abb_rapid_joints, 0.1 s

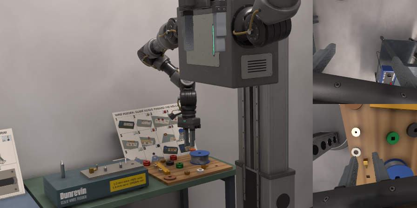R joints -3 79 -121 126 46 -34 -128, -33 -425 907, 5 8 -100, 21 -98 -6, 29. L joints -13 136 17 108 -72 42 127, 411 481 1386, 0 0 -100, 0 100 0, 110. Torso joints 935. Base. Camera 849 1226 1417, -40 -90 -17, -91 41 -5
T_ROB_R: MoveAbsJ [-2.8,78.7,-121.5,125.5,46.4,-33.9,-128.0], vmax, fine, tool0;
T_ROB_R: g_MoveTo 28.9;
T_ROB_L: MoveAbsJ [-12.8,136.1,16.6,107.6,-72.0,41.7,126.8], vmax, fine, tool0;
T_ROB_L: g_MoveTo 110.0;
Set_torso [934.8];
Set_base [0.0,0.0,0.0];

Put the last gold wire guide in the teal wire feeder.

T_ROB_R: MoveAbsJ [-7.8,71.2,-121.6,119.1,52.0,-38.0,-122.1], vmax, fine, tool0;
T_ROB_L: MoveAbsJ [-12.9,136.1,16.7,107.5,-72.0,41.6,126.8], vmax, fine, tool0;
Set_base [-0.1,0.0,0.0];
